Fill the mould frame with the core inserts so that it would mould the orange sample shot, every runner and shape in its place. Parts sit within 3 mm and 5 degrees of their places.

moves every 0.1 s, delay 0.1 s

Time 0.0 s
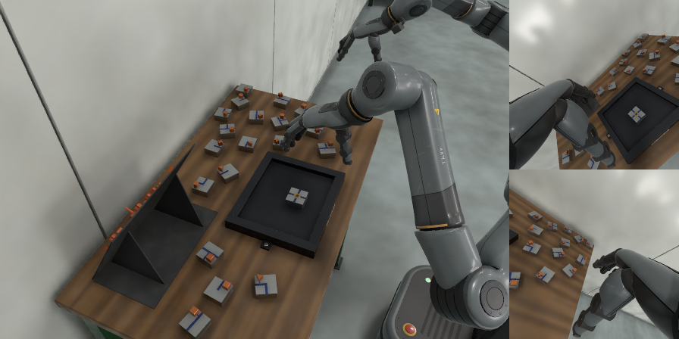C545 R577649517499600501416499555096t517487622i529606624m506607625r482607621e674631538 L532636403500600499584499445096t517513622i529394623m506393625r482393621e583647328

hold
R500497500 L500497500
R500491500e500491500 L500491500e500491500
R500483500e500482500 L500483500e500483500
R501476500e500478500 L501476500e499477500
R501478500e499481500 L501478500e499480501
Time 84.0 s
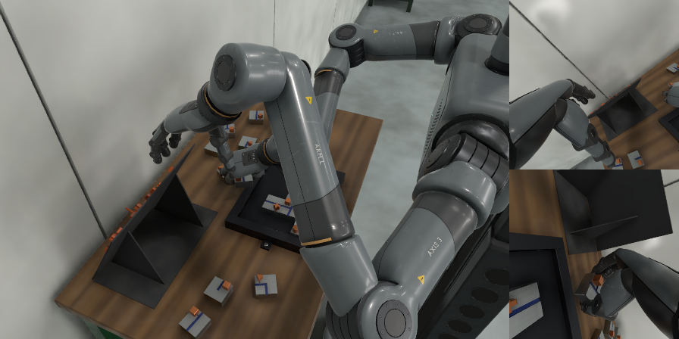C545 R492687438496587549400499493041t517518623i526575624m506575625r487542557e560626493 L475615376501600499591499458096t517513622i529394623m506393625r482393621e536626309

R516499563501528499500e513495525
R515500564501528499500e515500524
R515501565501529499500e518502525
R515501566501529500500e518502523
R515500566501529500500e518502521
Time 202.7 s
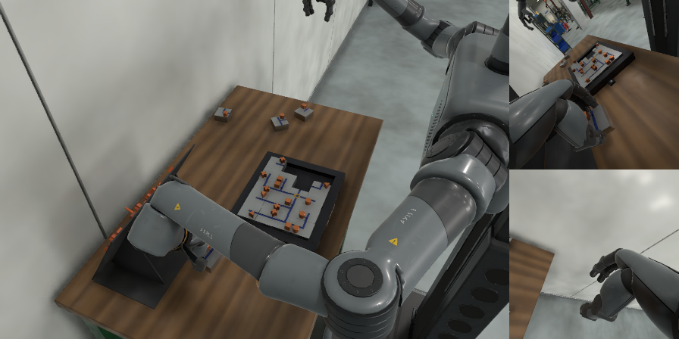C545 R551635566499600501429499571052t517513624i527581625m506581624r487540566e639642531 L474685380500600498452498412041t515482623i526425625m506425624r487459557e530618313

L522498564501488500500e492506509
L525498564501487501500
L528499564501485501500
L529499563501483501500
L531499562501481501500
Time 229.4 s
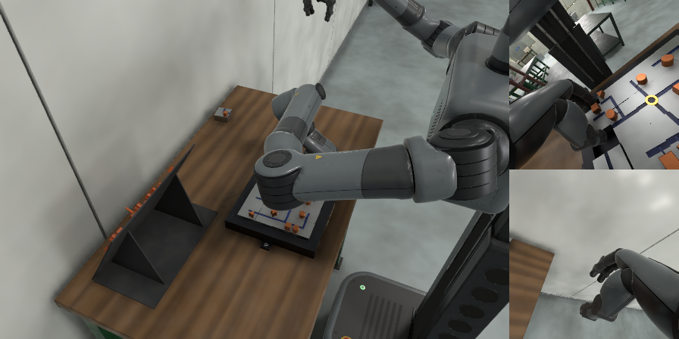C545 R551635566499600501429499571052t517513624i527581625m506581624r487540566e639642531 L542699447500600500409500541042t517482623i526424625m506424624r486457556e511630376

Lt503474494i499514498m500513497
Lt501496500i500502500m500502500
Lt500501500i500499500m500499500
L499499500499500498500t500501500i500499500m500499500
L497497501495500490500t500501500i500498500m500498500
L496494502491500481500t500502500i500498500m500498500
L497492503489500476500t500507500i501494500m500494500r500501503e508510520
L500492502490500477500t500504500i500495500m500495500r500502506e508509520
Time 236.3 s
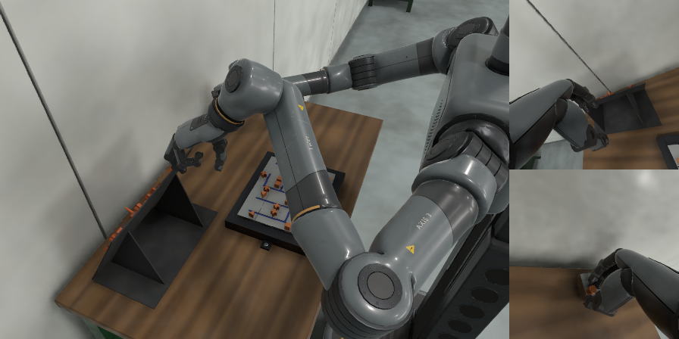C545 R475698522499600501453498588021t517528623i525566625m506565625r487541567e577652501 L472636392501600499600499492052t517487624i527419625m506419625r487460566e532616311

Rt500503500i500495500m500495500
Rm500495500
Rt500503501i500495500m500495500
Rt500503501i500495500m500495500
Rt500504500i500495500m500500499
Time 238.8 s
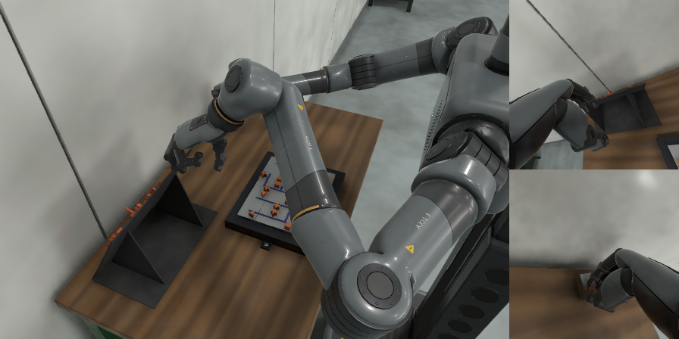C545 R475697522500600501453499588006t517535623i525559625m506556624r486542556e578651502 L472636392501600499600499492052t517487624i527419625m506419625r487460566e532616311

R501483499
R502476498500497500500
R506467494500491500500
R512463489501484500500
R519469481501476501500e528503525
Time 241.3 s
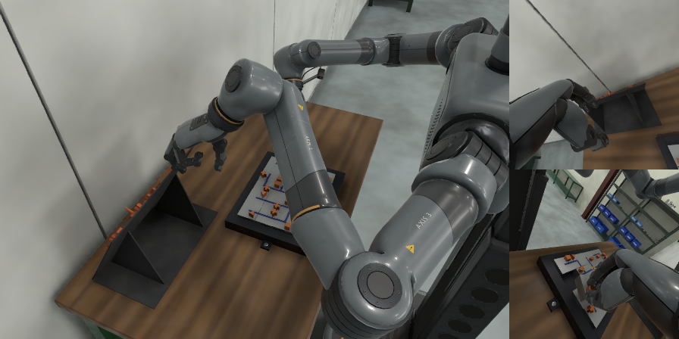C545 R529680461501599486512486402005t518536623i525559625m506555624r486542556e605647525 L472636392501600499600499492052t517487624i527419625m506419625r487460566e533615311

R513503484498481499500
R507505491499489499500
R504506497t502520492i499485494
R501503500499499500500
R501501500
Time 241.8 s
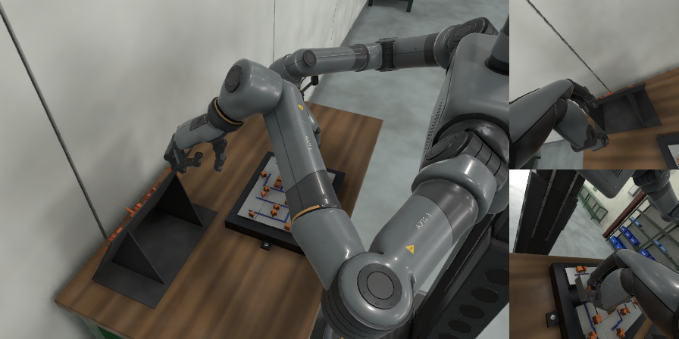C545 R534683455505599485535484408005t518536623i525559625m506555624r486542556e599649521 L472636392501600499600499492052t517487624i527419625m506419625r487460566e533615311

hold
hold
R500498500500499499500
R498498500500496498500
R497499499499493497500
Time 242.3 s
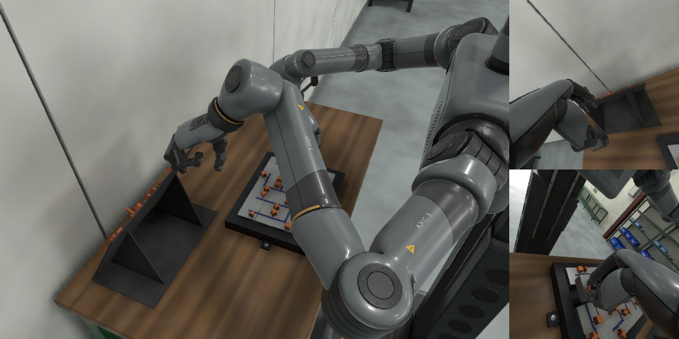C545 R534683455506599485537484408005t518536623i525559625m506555624r486542556e599649521 L472636392501600499600499492052t517487624i527419625m506419625r487460566e533615311

R498501499500494497500t501520493
R499502500
R500503501
R501504500
R501504500 L501499500
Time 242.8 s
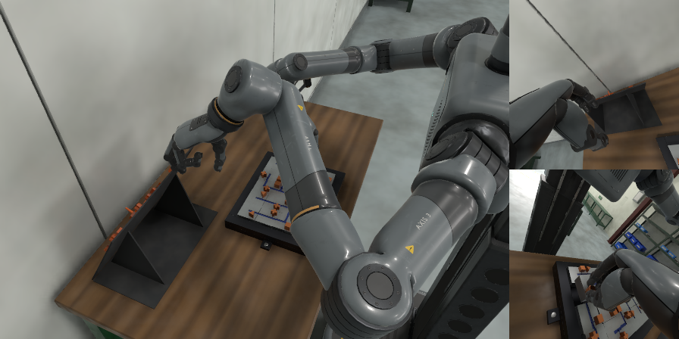C545 R533685455510598486542483411005t517536623i525559625m506556624r486542556e595649519 L472636392501600499600499492052t517487624i527419625m506419625r487460566e533615311

R500504500
R500504500
R500505500
R500504500
R500504500
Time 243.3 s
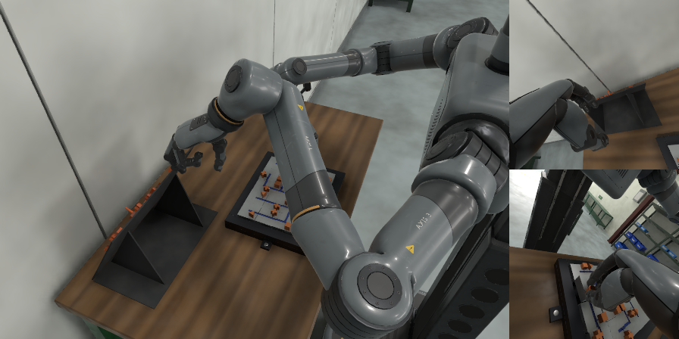C545 R533688455510598486542483411005t517536623i525559625m506556624r486542556e595650518 L472636392501600499600499492052t517487624i527419625m506419625r487460566e533615310

R500504500
R500504499
R500504498
R500504499
R500504500
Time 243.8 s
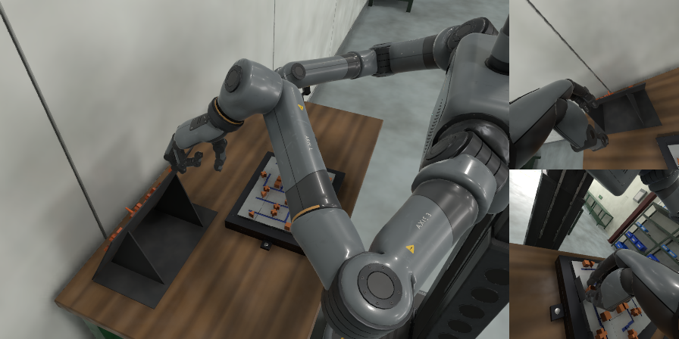C545 R533691454510598486542483411005t517536623i525559625m506556624r486542556e595651518 L472636392501600499600499492052t517487624i527419625m506419625r487460566e533615310

R501504500
R501504500
R500504500
R500504501
R501503500
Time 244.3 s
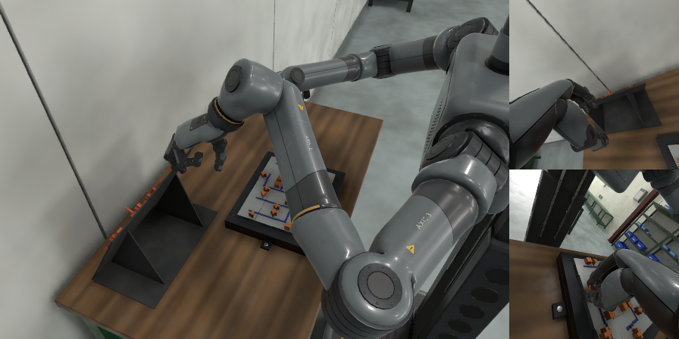C545 R533694454510598486542483411005t517536623i525559625m506556624r486542556e595652517 L472636392501600499600499492052t517487624i527419625m506419625r487460566e533615310

R501501500
hold
hold
R500502500t501510497i499492497m500495498
R500501500t500499500i500499500m500499500
Ri500501500m500501500
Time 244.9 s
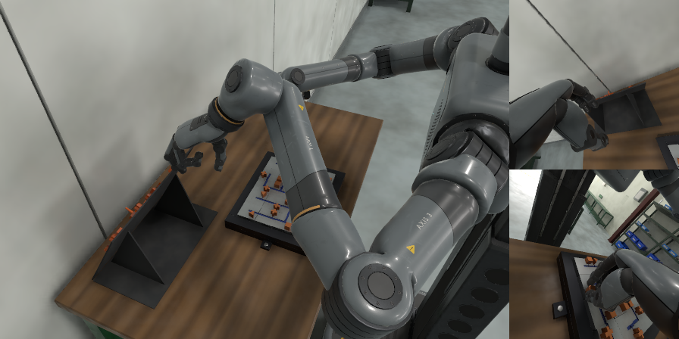C545 R533694454510599486542483411006t517536623i525560625m506556625r486542556e595652517 L472636392501600499600499492052t517487624i527419625m506419625r487460566e533615310

R501499500t500498500i500501500m500501500
R501494501t500497500i500501499m500502499
R503486502500500501500t500497500i500502499m500503499
R507477508501500502500t500492500i501508499m500511499r500499504
R513471516503500502500i501506500m500510500r500498506
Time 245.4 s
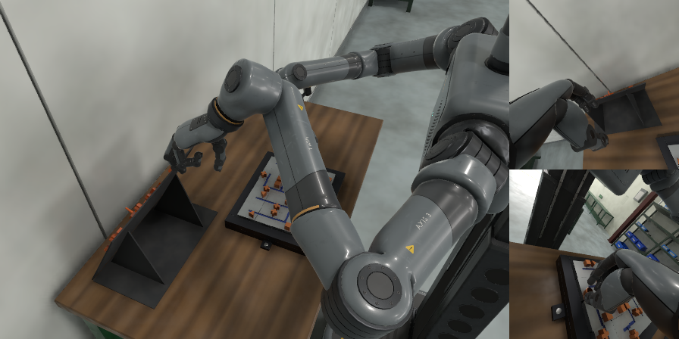C545 R534688456509599486542484411016t517531623i525564624m506562624r487542557e597650519 L472636392501600499600499492052t517487624i527419625m506419625r487460566e533615310

R519471525505500503500r500497507
R524474531506500504500m500502500r500499506
R524478532506500504500r500500504e528479521
R522481528506500503500r500501503
R515486520505500502500
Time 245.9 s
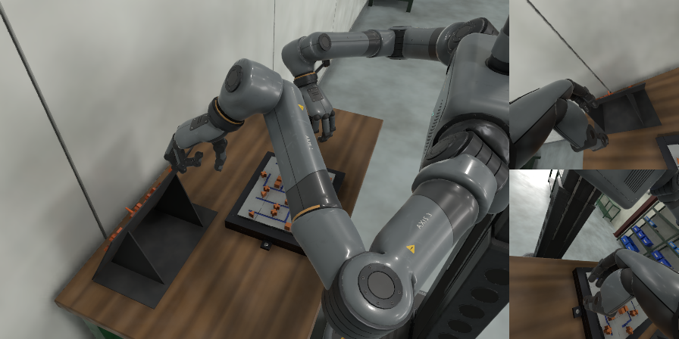C545 R544676470502600496543495410027t517525623i525568625m506568624r487540565e608643528 L472636392501600499600499492052t517487624i527419625m506419625r487460566e533615310

R509491512r500500501
R504496505501500500500
hold
hold
R500500500
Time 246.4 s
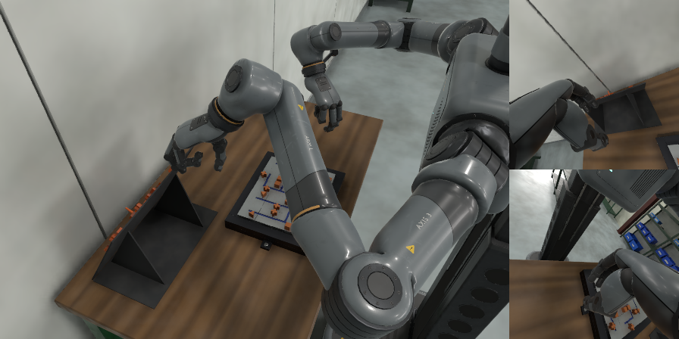C545 R548673474500600499543499409027t517525623i525568625m506568624r487540567e614638531 L472636392501600499600499492052t517487624i527419625m506419625r487460566e533615311

hold
hold
hold
hold
hold
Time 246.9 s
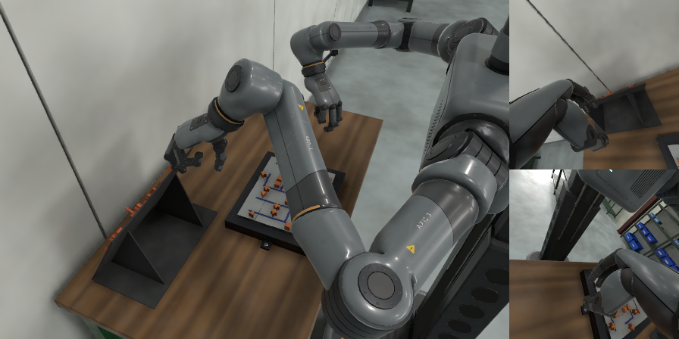C545 R548673474500600499543499410027t517525623i525568625m506568624r487540567e613638531 L472636392501600499600499492052t517487624i527419625m506419625r487460566e533615310

hold
hold
hold
hold
hold
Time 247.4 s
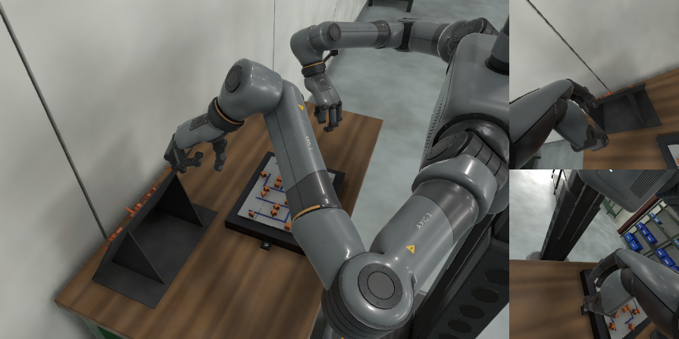C545 R548673474500600499543499410027t517525623i525568625m506568624r487540567e613638531 L472636392501600499600499492052t517487624i527419625m506419625r487460566e533615310

done
